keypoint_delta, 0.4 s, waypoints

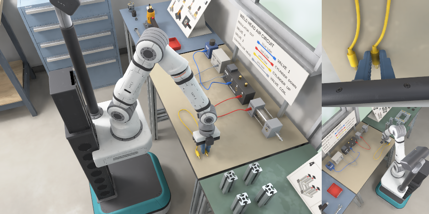R 193 1044 638, 6 98 -17, 95 0 31, 13. Base. Camera 1059, -1 76 66, 100 1 0

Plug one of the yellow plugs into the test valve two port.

R501488503514500505488500498
